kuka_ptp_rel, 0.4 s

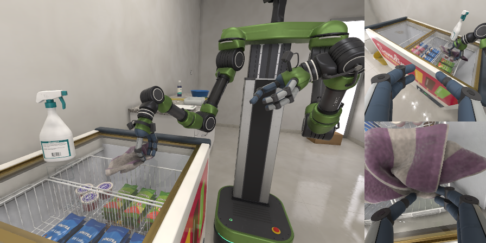R joints 34 25 98 19 -88 159, 567 -496 860, -1 5 -100, -99 10 1, 35, tips 0 -26 145, 12 26 146, -12 25 147. L joints -15 36 106 72 -107 71, 597 -108 1098, 45 -72 -53, -85 -53 0, 40, tips 0 29 145, 12 -28 147, -12 -28 147. Torso joints 512. Camera 1123 -187 1163, -93 -27 -25, -29 96 1

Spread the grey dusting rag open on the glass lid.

R: PTP_REL {A1 0.00, A2 0.18, A3 0.37, A4 -0.01, A5 -0.50, A6 0.17}
R: GRIP(25.1)
R: SET_thumb({thumb_x 0.0, thumb_y 6.6, thumb_z -0.7})
R: SET_index({index_x 0.0, index_y -5.0, index_z -0.8})
R: SET_middle({middle_x 0.0, middle_y -6.5, middle_z 0.5})
L: PTP_REL {A1 0.02, A2 -0.03, A3 0.08, A4 0.03, A5 -0.02, A6 0.04}
L: GRIP(40.4)
